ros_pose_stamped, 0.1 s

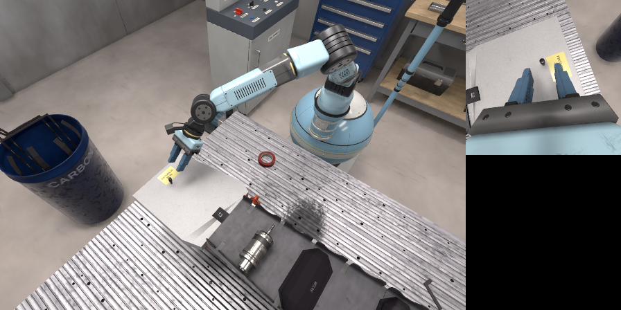R 1030 -246 88, 64 -9 -77, -15 -99 0, 40. Camera 1296 219 836, -46 -36 -81, -63 78 0
pose: {position: {x: 1.0300, y: -0.2458, z: 0.0878}, orientation: {x: 0.937, y: -0.072, z: 0.341, w: 0.024}}
gripper: {position: 0.0398}

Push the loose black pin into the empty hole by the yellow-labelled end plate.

pose: {position: {x: 1.0378, y: -0.2466, z: 0.0839}, orientation: {x: 0.936, y: -0.072, z: 0.344, w: 0.024}}
